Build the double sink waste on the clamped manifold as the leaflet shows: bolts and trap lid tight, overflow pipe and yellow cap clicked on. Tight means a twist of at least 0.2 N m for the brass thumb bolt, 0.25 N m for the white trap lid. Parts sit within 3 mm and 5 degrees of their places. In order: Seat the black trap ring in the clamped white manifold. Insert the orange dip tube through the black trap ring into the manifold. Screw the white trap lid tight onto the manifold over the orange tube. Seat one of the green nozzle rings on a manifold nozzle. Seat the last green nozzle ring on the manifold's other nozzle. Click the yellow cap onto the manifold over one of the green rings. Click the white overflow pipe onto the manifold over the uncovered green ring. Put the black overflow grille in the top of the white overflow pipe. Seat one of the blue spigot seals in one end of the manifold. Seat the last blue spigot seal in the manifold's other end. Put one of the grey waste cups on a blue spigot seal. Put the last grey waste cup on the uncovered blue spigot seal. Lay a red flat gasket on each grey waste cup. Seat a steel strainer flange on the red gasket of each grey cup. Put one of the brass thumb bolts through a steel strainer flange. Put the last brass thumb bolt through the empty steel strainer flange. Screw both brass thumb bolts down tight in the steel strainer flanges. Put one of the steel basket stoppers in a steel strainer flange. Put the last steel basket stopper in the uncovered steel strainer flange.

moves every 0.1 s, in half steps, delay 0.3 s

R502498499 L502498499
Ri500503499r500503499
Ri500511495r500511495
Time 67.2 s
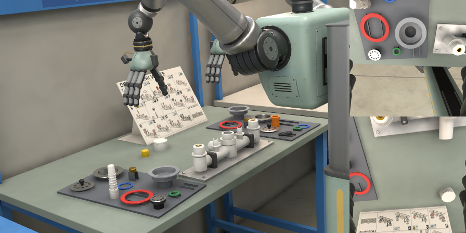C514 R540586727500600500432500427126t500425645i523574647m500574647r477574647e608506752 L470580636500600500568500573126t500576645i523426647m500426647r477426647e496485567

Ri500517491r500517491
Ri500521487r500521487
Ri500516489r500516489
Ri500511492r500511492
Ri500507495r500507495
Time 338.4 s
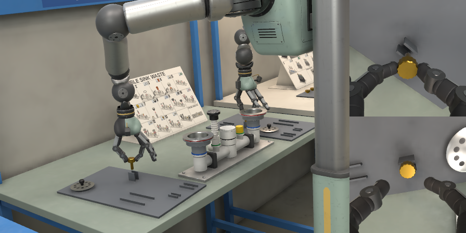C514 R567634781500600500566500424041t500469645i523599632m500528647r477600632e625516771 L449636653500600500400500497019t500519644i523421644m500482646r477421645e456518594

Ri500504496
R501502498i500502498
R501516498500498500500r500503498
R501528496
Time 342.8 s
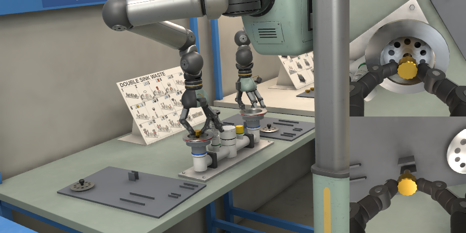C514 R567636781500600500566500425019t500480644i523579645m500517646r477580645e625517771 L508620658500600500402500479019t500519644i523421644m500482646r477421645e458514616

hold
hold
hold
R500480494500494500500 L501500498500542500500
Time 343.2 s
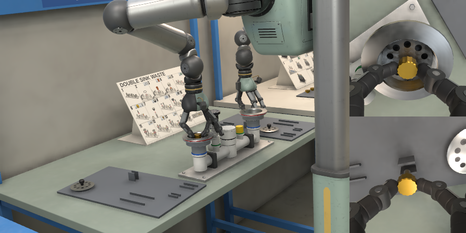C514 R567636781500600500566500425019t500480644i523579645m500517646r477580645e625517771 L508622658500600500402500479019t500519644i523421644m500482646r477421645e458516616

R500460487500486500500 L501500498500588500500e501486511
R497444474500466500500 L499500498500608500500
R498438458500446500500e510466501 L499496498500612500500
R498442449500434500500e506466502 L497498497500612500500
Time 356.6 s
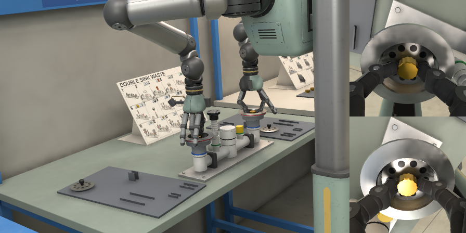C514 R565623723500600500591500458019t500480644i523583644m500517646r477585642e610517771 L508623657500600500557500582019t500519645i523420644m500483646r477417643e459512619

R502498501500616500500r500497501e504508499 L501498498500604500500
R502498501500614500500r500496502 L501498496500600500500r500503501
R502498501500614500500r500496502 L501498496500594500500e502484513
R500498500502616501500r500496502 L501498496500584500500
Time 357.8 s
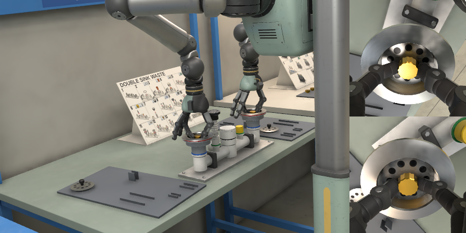C514 R565623724500600500401500489019t500481644i523583644m500518646r477578645e614524770 L508623657500600500592500460019t500519645i523422645m500483646r477422645e460506623

R500498500500554500500
hold
hold
hold
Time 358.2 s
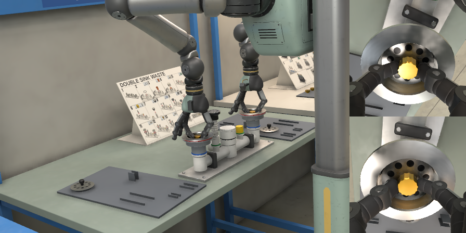C514 R565623724500600500414500551019t500481645i523583644m500517646r477578645e615525770 L508623657500600500592500460019t500519645i523422645m500483646r477422645e460506623

R500496500t500508497i500503498m500488496 L501496496t500492498m500512496
R502494499500492500500t500499500i500501500m500499500 L501494496500494500500t500499500m500501500
R502492499500456500500m500501500 L501492498500460500500t500501500m500499500
R502492499501414498500 L501492498500424500500
R501494498501394498500t500499500m500500499e489486503 L502494499500406500500t500500499m500500499e496512493
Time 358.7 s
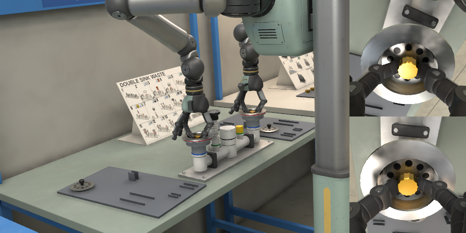C514 R565623724500600500414500551019t500480645i523583644m500518646r477578645e615525770 L508623657500600500592500461020t500520645i523422645m500482646r477422645e460506623

R501498496500386500500m500500499r500502499 L502498499500398500500t500500499m500499499
R501500496500384500500t500496500i500503498m500503500r500504498 L501500498500396500500t500504499m500496499e497514491
R501500496500384500500t500497500m500503500r500504498 L501500498502396501500m500496500
R501498498500384500500i500502499e491488502 L502500499502396501500t500503500m500498500
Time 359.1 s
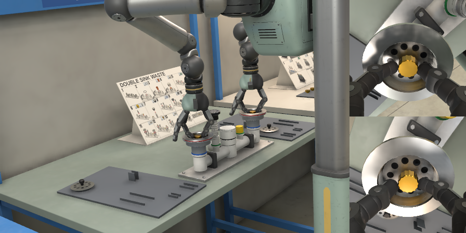C514 R565622724500600500401500490023t500479645i523584643m500520646r477578645e614522770 L508621657500600500599501517023t500522645i523422645m500481646r477422645e459508621

R501498498500384500500i500509494r500511494 L502500499500394500500i500491495r500491495
R501498498500384500500t500499500i500510493r500514492 L501498498500396500500i500486492m500499501r500483491e498510493
R501500496500384500500i500507495r500513491 L502498499500396500500i500487492
R501498498500384500500i500505496r500509493e491486502 L502498499500396500500i500490494r500489493
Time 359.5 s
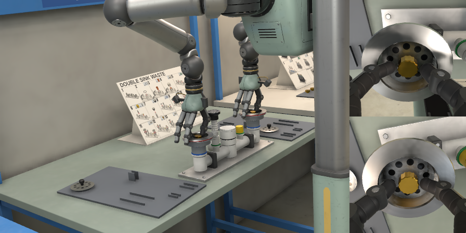C514 R565622724500600500455500411029t500476645i523588640m500523646r477584642e613521771 L508622657500600500548500588029t500525644i523421644m500478646r477421644e458512618

R502498499500384500500t500499500i500505496 L501498498500394500500i500493496r500495496
R502498499502384501500r500508494 L501500498500394500500i500495497
R501498496502382501500 L501500496500394500500i500496497r500497498e500514492
R501498498500382500500i500504496r500504497 L501498496500396500500i500496496r500496497
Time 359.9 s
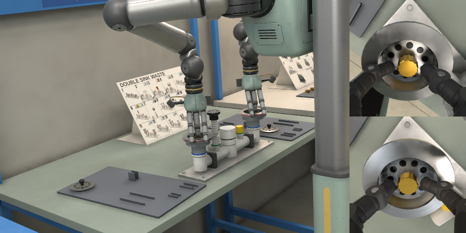C514 R565622724500600500529500404029t500476645i523595636m500523646r477595636e611518771 L508621658500600500481500598031t500525644i523407636m500476647r477405636e458515617

R501500498500384500500r500502498e490488499 L502498499499398502500i500496497
R501500498500386500500i500504497r500501499 L502498499499406502500i500496497r500498498
R501498498500384500500i500503498 L502498499502418501500
R502498499500384500500i500504496 L501500498502450501500r500498498e501504496
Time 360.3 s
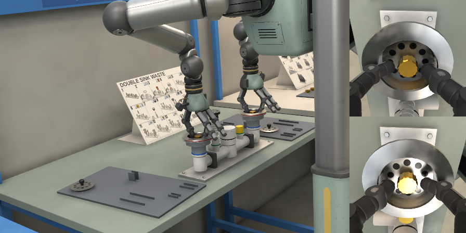C514 R565622724500600500593500462030t500475645i523598633m500523646r477601631e610517771 L508622657500600500417500555030t500525644i523402633m500477647r477400632e458518615

R503498497500386500500 Lr500498498
R501500498500382500500i500503498m500501501e488486499
R500500500500384500500i500503498
R500498500500382500500i500504497 Lr500498498
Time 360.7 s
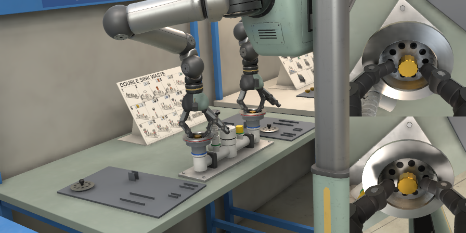C514 R565622724500600500583500556030t500475645i523599632m500523646r477602630e609515771 L508622657500600500400500509030t500525644i523398630m500477647r477401633e458519614

R501498498500386500500
R501498498500392500500m500502500e487486496
R501498498500410500500 Lr500498498
R502498499500446500500m500502500 Lr500495496
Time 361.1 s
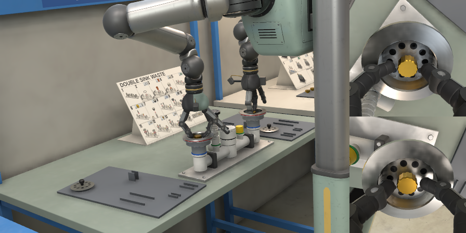C514 R565622724500600500519500598029t500475645i523602630m500522647r477602630e607512771 L508622657500600500400500510030t500525644i523398630m500477647r477402634e458519614

R502500499500482500500
L502498499
R501500498500500500500 Lr500497497
hold
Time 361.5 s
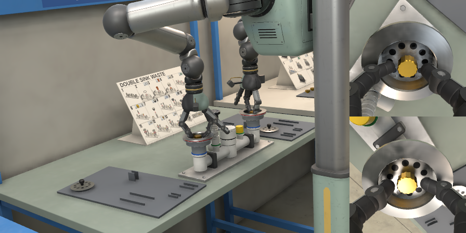C514 R565622724500600500466500594030t500475645i523602629m500523647r477602630e606510771 L508622657500600500400500510030t500525644i523398630m500477647r477402633e458519614

Lr500498498
Rt500503500m500497500r500501499 L501502498t500497501i500499499m500504500
R501504496t500505500m500496500 L502506499t500494501m500505500
Rm500496500 L502506499t500496500m500505500
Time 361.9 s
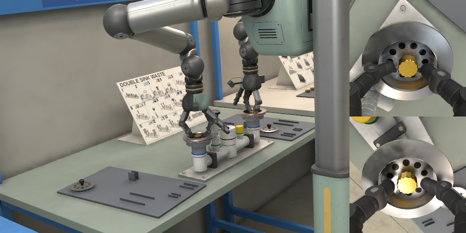C514 R565622724500600500466500594030t500475645i523602629m500523646r477602630e606510771 L508622657500600500400500510030t500525644i523398630m500477647r477401632e458519614

Rt500505500m500496500 Lt500494500m500505500
Rt500505500m500501500 Lt500497499m500504499
Rt500503499i500499501m500495499r500499501 Lt500491497i500504503m500513495r500500499
R502500499500524500500t500509497i500495504m500485495r500495504 L501500498500520500500t500485494i500506505m500521490r500503503
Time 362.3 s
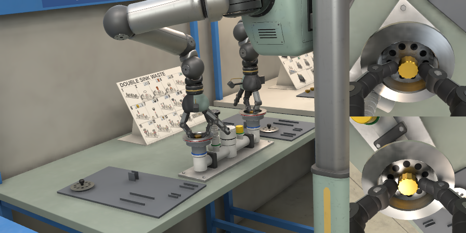C514 R565622723500600500466500594022t500479645i523602629m500519647r477602629e605511770 L508623657500600500400500510021t500521645i523398629m500482647r477400631e458520614

R500500500499566502500t500514494i500494505m500476490r500494505 L500500500500558500500t500484493i500506505m500523489r500506505
R501500498499598502500t500515494i500494505m500477490r500494505 L500498500500588500500t500484494i500506505m500524490r500506505
R502500499500610500500t500516494i500494505m500476490r500494505e504510501 L500498500500600500500i500506505r500506504e501480511
R502500499500614500500i500494505r500494505 L500498500500604500500i500507505r500505503
R502500499500616500500i500493505r500493505 L501498498500604500500i500507504r500504503
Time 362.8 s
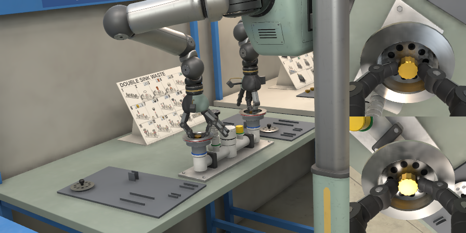C514 R565623724499600500509500600019t500481645i523597634m500518646r477597633e607513771 L508623657500600500412500547019t500519645i523404635m500483646r477405636e458519615

R503500497500616500500i500494504m500477490r500493504e504508501 L501498498500604500500i500505503m500524489r500506504
R503500497500616500500r500494504 L501498498500606500500i500506503
R501500496500616500500i500496502r500494504 L499498498502604501500i500507504r500501501e502484507
R501500496500616500500i500496502r500494503 L499498498502604501500r500500499
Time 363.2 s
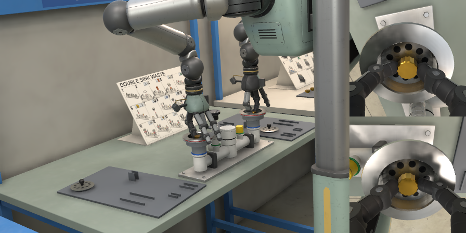C514 R565623724500600500582500557019t500481645i523590639m500517646r477589639e609515771 L508623657500600499471501596019t500519645i523412640m500483646r477411640e458515617

R501500496500616500500i500496502r500497501 L499498498500606500500i500505503r500499499
R499500498500616500500i500495502r500499500e502510499 L501498498500606500500e502484513
R499500498500618500500i500495502r500497501 L501498498502606501500r500504502
R501500498500616500500 L501498498502604501500
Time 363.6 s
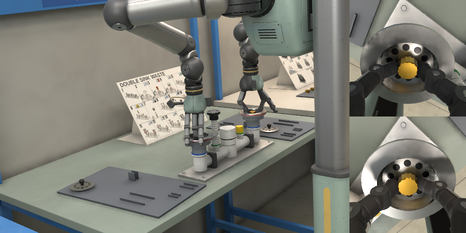C514 R565623723500600500599500484019t500481645i523585642m500517646r477583643e610518771 L508623657500600500539500592019t500519645i523418644m500483646r477414642e458512619

R501500498499616502500i500496502r500495502e506506500 L501498498500604500500e500478513
R501500498499618502500 L501498498500606500500r500504502
R499500498500618500500 L502498501500600500500
R499500498500616500500 L502498501500590500500
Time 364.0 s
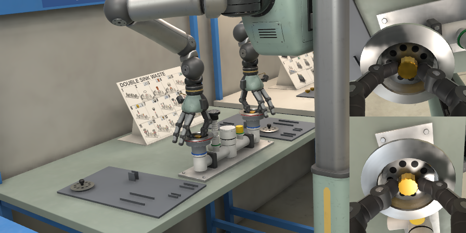C514 R565623723500600500551500414019t500481645i523580644m500517646r477580644e611519771 L508623657500600500593500537019t500519645i523420645m500483646r477417643e459508622

R499500498500616500500 L502498499501566498500
R499500498500618500500e497506497 L502498499501532498500
R501500498502616501500
R500500500502616501500
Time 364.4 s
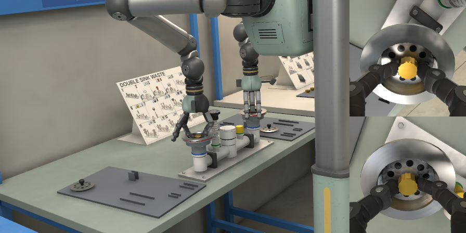C514 R565623723500600500465500406019t500481645i523577645m500517646r477578645e613522770 L508623657499600500594501467019t500519645i523420645m500483646r477420644e460506623

R500500500500616500500
R500500500500616500500e501508498
R501500498500612500500
R501498498500604500500
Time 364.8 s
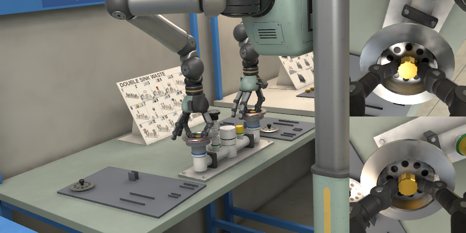C514 R565623723500600500406500467019t500481645i523577645m500517646r477578645e614524770 L508623657500600500592500460019t500519645i523420645m500483646r477420645e460506623

R501498498500576500500e502502501
R501500498500534500500
hold
hold
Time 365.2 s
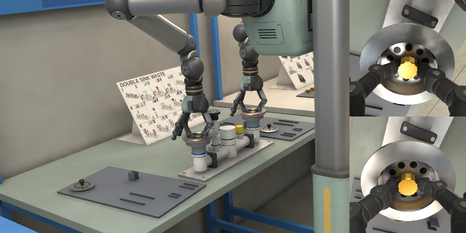C514 R565623723500600500410500544019t500481645i523577645m500517646r477578645e615525770 L508623657500600500592500460019t500519645i523420645m500483646r477420645e460506623

R501496498500500500500t500512495m500482493 L502494499t500489496m500518493r500501500
R501494498500494500500t500504499m500494498 L502492499500494500500t500496499m500506498
R501492498500456500500t500499500m500501500e489482503 L502490499500460500500t500501500m500499500r500499500
R501492498500414500500e484468506 L502490499500424500500r500499500
